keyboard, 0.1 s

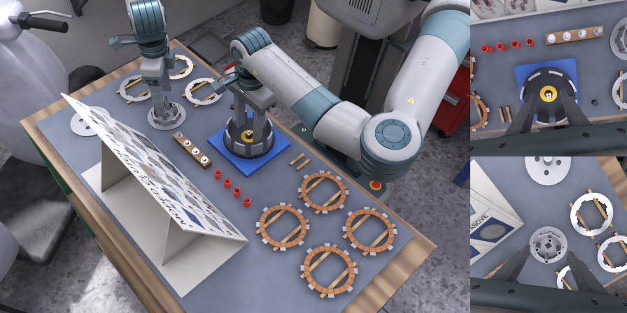R -196 829 801, 0 100 0, 6 0 100, 84. L 30 834 700, 0 100 0, -67 0 74, 52. Camera 909, 0 81 59, 100 1 0

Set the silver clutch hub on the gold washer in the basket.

R> d1 f7 w1 L> d14 r9 s12
